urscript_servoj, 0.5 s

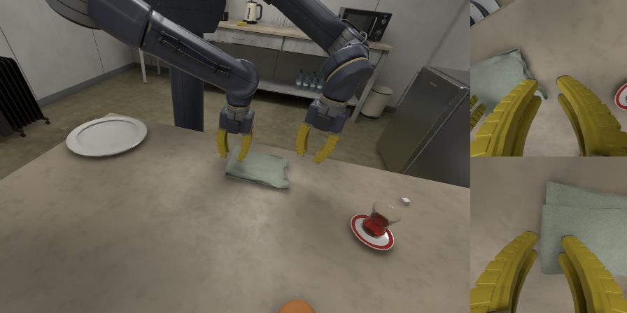R joints 79 -3 -116 86 -121 76 -81, 481 122 35, 0 0 -100, 44 90 0, 33. L joints 50 46 -58 95 103 -114 35, 579 325 95, -2 -2 -100, 70 72 -3, 26. Camera 1002 -21 453, -76 22 -62, 21 97 9
servoj([1.3845, -0.0525, -2.0297, 1.5075, -2.1192, 1.3198, -1.4145]) # right
rq_move(178) # right
servoj([0.8797, 0.7958, -1.0167, 1.6635, 1.8003, -1.9958, 0.6118]) # left
rq_move(194) # left

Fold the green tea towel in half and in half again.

rq_move(180) # right
servoj([0.8191, 0.7426, -1.0572, 1.6900, 1.7057, -1.9195, 1.0559]) # left
rq_move(186) # left
